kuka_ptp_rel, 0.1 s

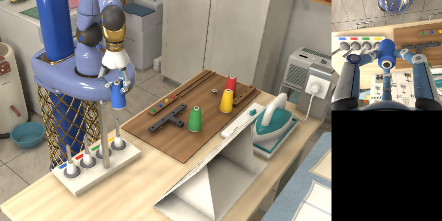R joints -10 7 -41 113 6 62 -86, 385 -177 234, 0 1 -100, 61 79 1, 35, tips 0 -25 146, 23 13 146, -21 13 146. Torso joints 594. Base. Camera 1142 -930 916, -47 65 -59, 79 61 4

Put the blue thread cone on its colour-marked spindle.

PTP_REL {A1 3.57, A2 2.14, A3 -0.64, A4 -2.84, A5 1.74, A6 1.51, A7 -4.55}
GRIP(20.3)
